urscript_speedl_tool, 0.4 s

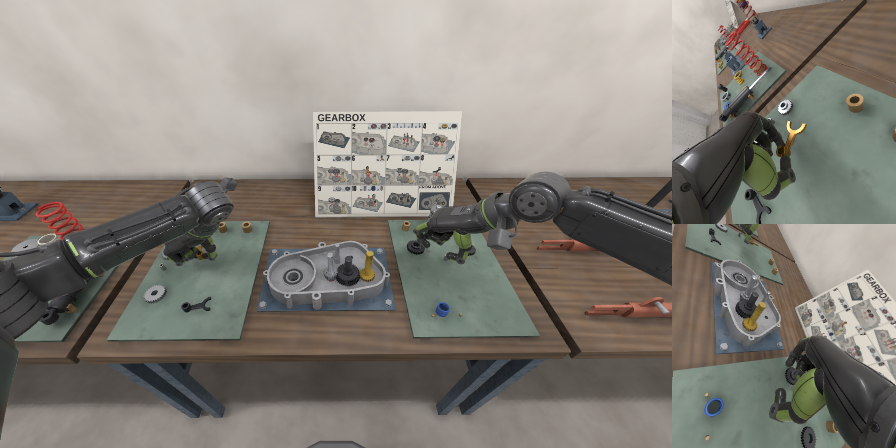R 220 446 383, 0 100 0, -77 0 64, 22, tips 16 21 106, 17 73 108, 6 44 74, -10 40 66, -22 39 60. L -326 510 417, 3 100 -1, 99 -3 -16, 5, tips 18 -33 106, 18 -60 108, 6 -45 62, -11 -43 56, -22 -41 51. Base. Head 0 43. Camera 544, 0 68 73, 100 0 0

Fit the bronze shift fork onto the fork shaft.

speedl(in_tool([0.000, 0.000, 0.000, 0.00, 0.00, 0.00]), a=5) # right
rq_move(197) # right
set_thumb([0.000, 0.000, 0.000]) # right
set_index([0.000, 0.000, 0.000]) # right
set_middle([0.000, 0.000, 0.000]) # right
set_ring([0.000, 0.000, 0.000]) # right
set_little([0.000, 0.000, 0.000]) # right
speedl(in_tool([0.000, 0.008, -0.068, 0.00, -0.02, 0.63]), a=5) # left
rq_move(255) # left
set_thumb([0.000, 0.000, 0.000]) # left
set_index([0.000, 0.000, 0.000]) # left
set_middle([0.000, 0.000, 0.000]) # left
set_ring([0.000, 0.000, 0.000]) # left
set_little([0.000, 0.000, 0.000]) # left
set_base([0.000, 0.000, 0.000])
set_head([0.00, 0.00])
